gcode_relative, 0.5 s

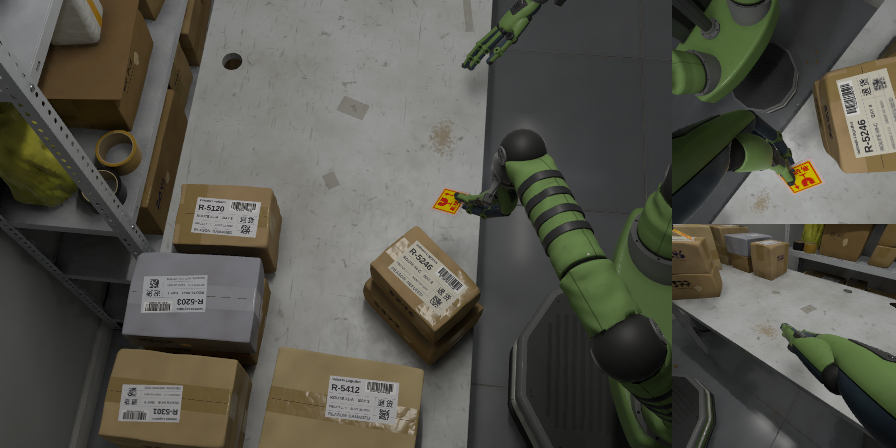R 400 -575 97, -26 33 -91, 94 29 -17, 31, tips 62 122 84, 27 162 112, 4 173 119. L 525 -137 243, 66 -25 -71, 67 -24 71, 0, tips 15 -36 146, 23 -48 144, 6 -50 143. Camera 604 570 1736, 10 -39 -92, -99 -12 -6

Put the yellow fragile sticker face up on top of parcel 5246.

T1 G91 G1 X0.0 Y0.0 Z0.0 A0.0 B0.0 C0.0 S30.6
T2 G91 G1 X26.9 Y100.2 Z3.5 A1.0 B3.1 C0.2 S0.0
